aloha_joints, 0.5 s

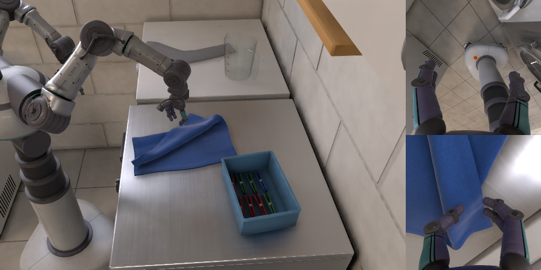R joints 133 -1 -54 93 -134 67 26, 312 -364 913, 2 9 -100, 4 100 9, 21, tips 0 -16 96, 8 16 97, -8 16 96. L joints 125 36 43 126 100 55 -14, 270 140 819, 0 0 -100, 0 -100 0, 83, tips 0 50 96, 8 -49 97, -8 -49 97. Torso joints 232. Camera -281 -983 1639, 56 48 -68, 66 -75 0
[2.180, 0.625, 0.742, 2.207, 1.753, 0.952, -0.252, 1.00, 0.000, 0.050, 0.096, 0.008, -0.049, 0.097, -0.008, -0.049, 0.097, 2.324, -0.021, -0.944, 1.622, -2.344, 1.175, 0.451, 0.25, 0.000, -0.016, 0.096, 0.008, 0.016, 0.097, -0.008, 0.016, 0.096, 0.232]

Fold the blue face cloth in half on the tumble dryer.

[2.181, 0.626, 0.742, 2.208, 1.753, 0.953, -0.252, 1.00, 0.000, 0.050, 0.096, 0.008, -0.049, 0.097, -0.008, -0.049, 0.097, 2.145, -0.027, -0.868, 1.224, -2.385, 1.258, 0.459, 0.25, 0.000, -0.016, 0.096, 0.008, 0.016, 0.097, -0.008, 0.016, 0.097, 0.232]
